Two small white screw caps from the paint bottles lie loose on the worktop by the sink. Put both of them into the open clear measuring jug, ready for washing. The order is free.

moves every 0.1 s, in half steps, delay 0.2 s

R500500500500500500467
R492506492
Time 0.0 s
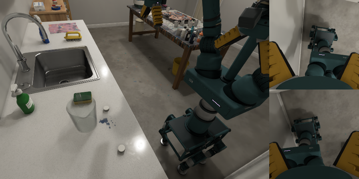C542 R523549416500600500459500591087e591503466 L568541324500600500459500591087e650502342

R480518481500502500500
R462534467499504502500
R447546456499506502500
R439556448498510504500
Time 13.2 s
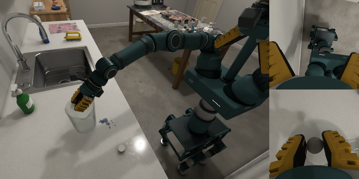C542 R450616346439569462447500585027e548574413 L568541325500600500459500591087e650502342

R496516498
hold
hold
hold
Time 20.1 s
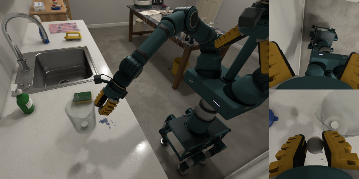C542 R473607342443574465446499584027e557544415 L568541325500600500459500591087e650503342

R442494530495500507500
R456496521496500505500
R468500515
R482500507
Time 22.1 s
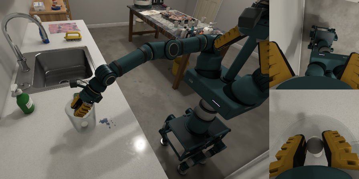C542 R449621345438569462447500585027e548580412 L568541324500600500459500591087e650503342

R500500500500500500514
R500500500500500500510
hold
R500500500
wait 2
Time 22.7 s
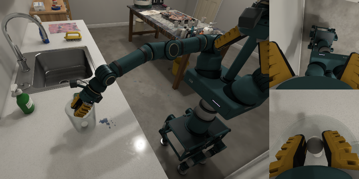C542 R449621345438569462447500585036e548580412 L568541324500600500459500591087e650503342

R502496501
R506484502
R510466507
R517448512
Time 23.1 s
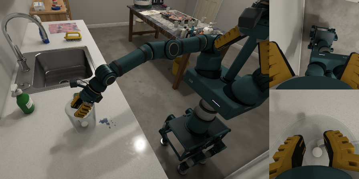C542 R449620345439569462447500585035e547577413 L568541324500600500459500591087e650503342

R520440515501500498500
R527444518507498488500
R532454522513500479500
R536470522518500473500
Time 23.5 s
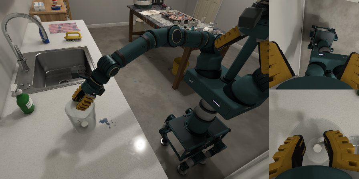C542 R453610348439570463447500585035e548565416 L568541325500600500459500591087e650503342

R538482523520500469500
R536490522520500469500
R536494524520500469500
R540496524520498469500
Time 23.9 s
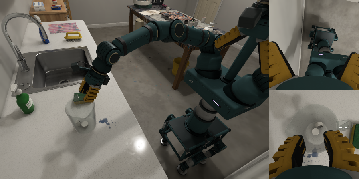C542 R461603353456586473447499585035e549559417 L568541324500600500459500591087e650503342

R543496522520498469500
R540494524515500474500
R534498521512500481500
R519498517507500490500
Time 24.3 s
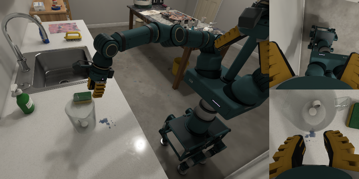C542 R469602358475596485446499584035e550563414 L568541324500600500459500591087e650503342

R508500506
hold
hold
R514490508502500496540
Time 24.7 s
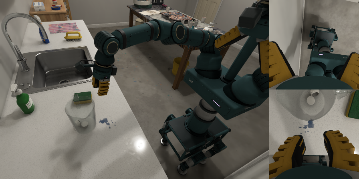C542 R471602360479597487446499584035e550561415 L568541324500600500459500591087e650503342

R529478519503500493540
R546466530507500490540
R560462538511500485540
R567462542512500483540
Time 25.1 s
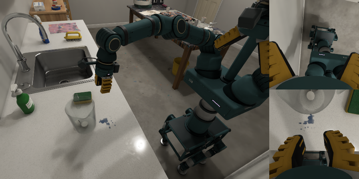C542 R475599362482598489446500584035e551555418 L568541324500600500459500591087e650503342

R565470541510500481530
R556478537510500482500e510458537
R546482530508500486500
R536486524506500492500
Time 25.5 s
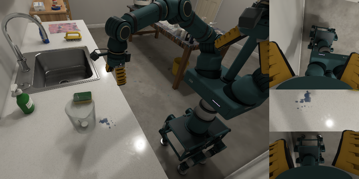C542 R489592370494600496446500584075e555540427 L568541324500600500459500591087e650503342

R528490516505500493500
R518494510
hold
hold
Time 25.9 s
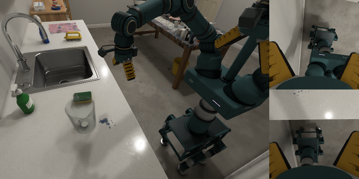C542 R496589375500600500447500584087e557533433 L568541324500600500459500591087e650502342

hold
hold
hold
hold
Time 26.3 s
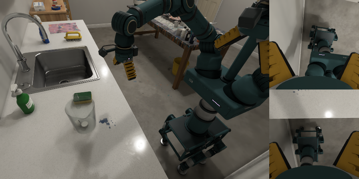C542 R496589375500600500446500584087e557533433 L568541324500600500459500591087e650502342

hold
hold
hold
hold
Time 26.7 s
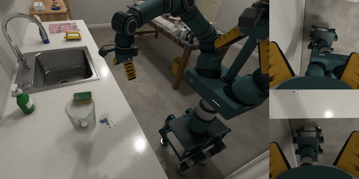C542 R496589375500600500446500584087e557533433 L568541324500600500459500591087e650502342

hold
hold
hold
hold
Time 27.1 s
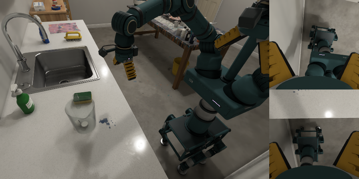C542 R496589375500600500446500584087e557533433 L568541324500600500459500591087e650502342

done
